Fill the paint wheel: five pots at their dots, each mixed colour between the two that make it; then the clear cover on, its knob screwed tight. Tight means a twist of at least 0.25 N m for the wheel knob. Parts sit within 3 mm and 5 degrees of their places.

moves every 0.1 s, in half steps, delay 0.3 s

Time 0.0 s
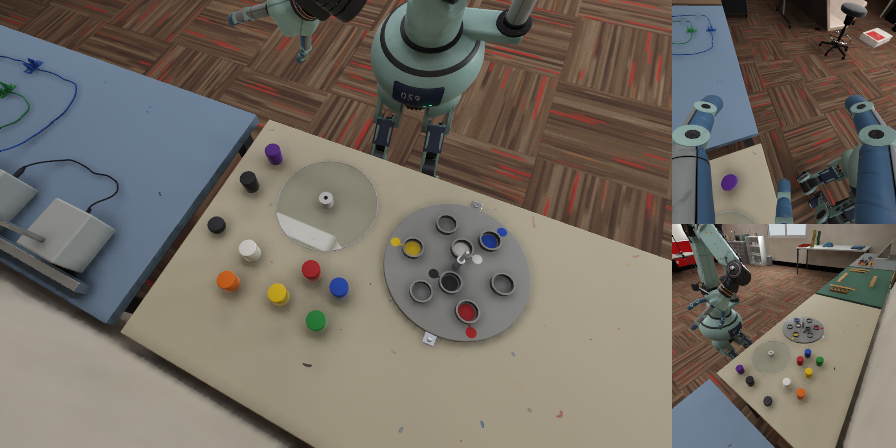C565 R464604407450560563586530540142t500418647i571541647m429541647e540526430

hold
B504500494
B515500480
B528499463
B538498448
B544498440
B543498441
B538498449
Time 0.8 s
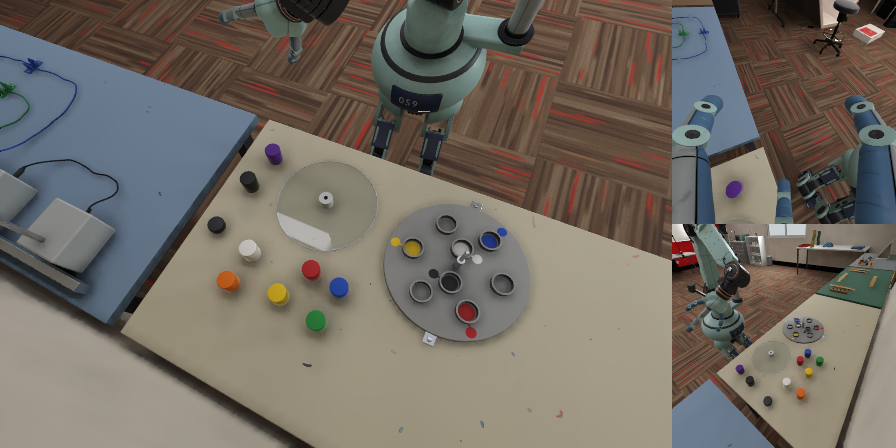C565 R459604407455560566589531533142t500418647i571541647m429541647e537526425

B527499463
B513499481
hold
hold
hold
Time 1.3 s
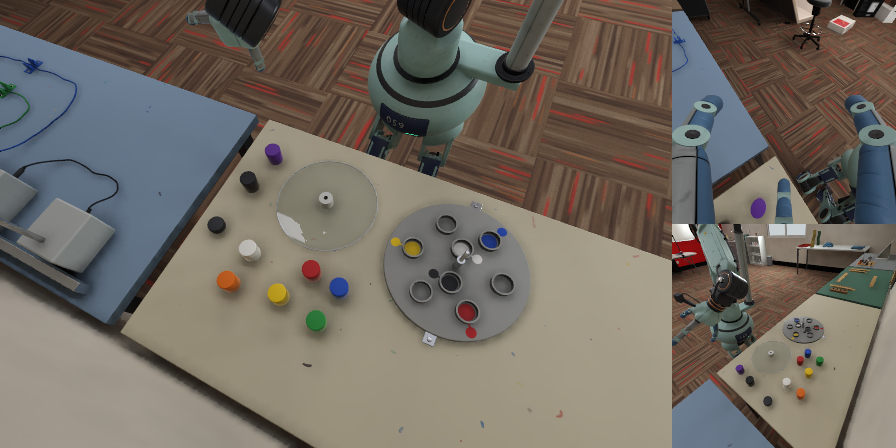C565 R445604405468559574594530516142t500418647i571541647m429541647e525526409

hold
hold
hold
hold
R500504500
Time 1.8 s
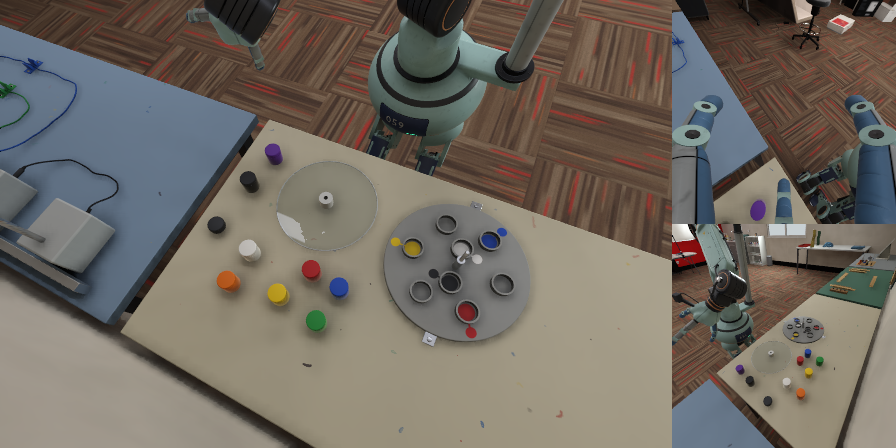C565 R445604406468560574594530516142t500418647i571541647m429541647e524526409

R500514500e500514500
R500526500e500528500
R502536501e500538500
R500546500e500540497
R498552499e496542495
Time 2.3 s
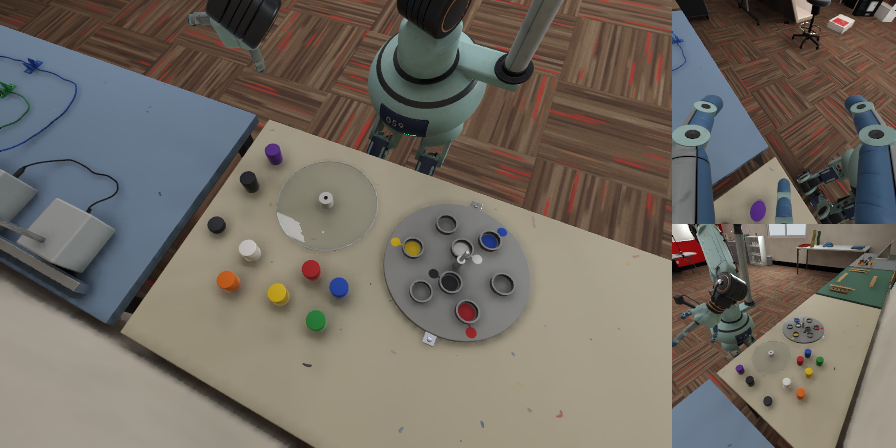C565 R445606406468559574594530516142t500418647i571541647m429541647e524527409

R500546500e498540496
R500542500e500540497
R500540500e500540497
R498538499e501538498
R498538499e501538498
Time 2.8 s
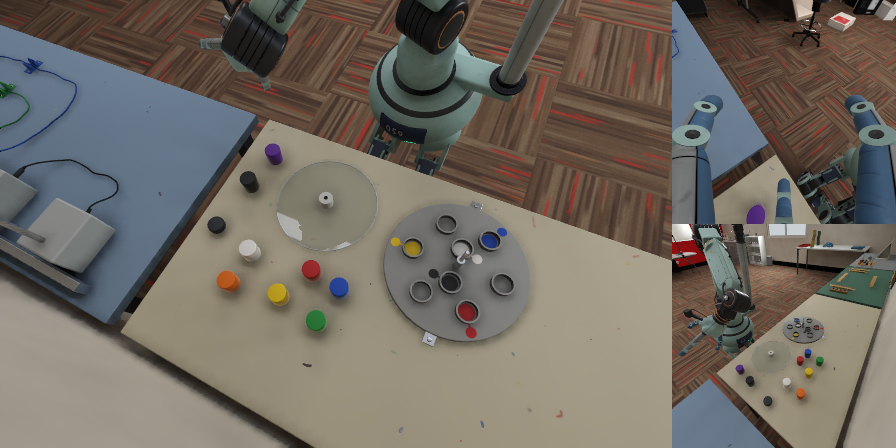C565 R445619406468559574594530516142t500418647i571541647m429541647e523538408

R500540500e500540497
R501542498e501540496
R501538498e502540497
R500538500e502540497
R500538500e502540497
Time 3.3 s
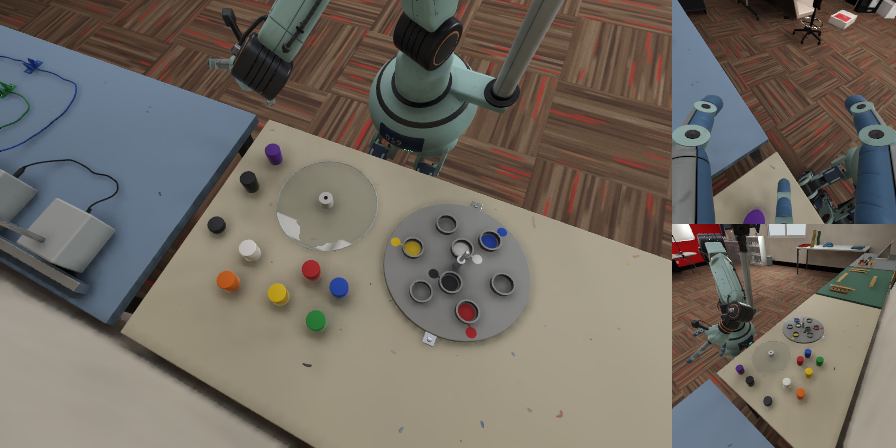C565 R445630406468559574594530516142t500418647i571541647m429541647e524549407

R500538500e502542497
R500538500e504542498
R500536500e506542499
R502528501e509540501
R502518501e509528501
